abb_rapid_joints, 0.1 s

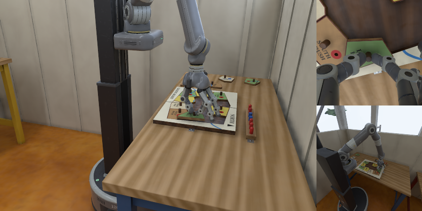R joints 45 45 6 112 -16 24 -19, 443 -324 61, 3 -2 -100, 94 -33 4, 7, tips 0 -17 176, 30 95 176, 0 13 178, -30 95 176. Torso joints 915. Base. Camera 586 -1352 517, -27 88 -39, 96 29 1
MoveAbsJ [45.3,45.5,5.6,112.0,-16.1,24.0,-18.6], vmax, fine, tool0;
g_MoveTo 7.1;
Set_thumb [0.0,-17.4,175.5];
Set_index [30.3,95.4,176.4];
Set_middle [0.0,13.0,178.2];
Set_ring [-30.3,94.8,175.7];
Set_torso [915.3];
Set_base [0.0,0.0,0.0];

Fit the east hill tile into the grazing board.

MoveAbsJ [44.9,46.0,5.3,111.9,-15.8,23.3,-17.8], vmax, fine, tool0;
g_MoveTo 0.0;
Set_thumb [0.0,-5.7,170.9];
Set_index [30.3,95.3,176.4];
Set_middle [0.0,-5.7,170.2];
Set_ring [-30.3,95.2,175.7];
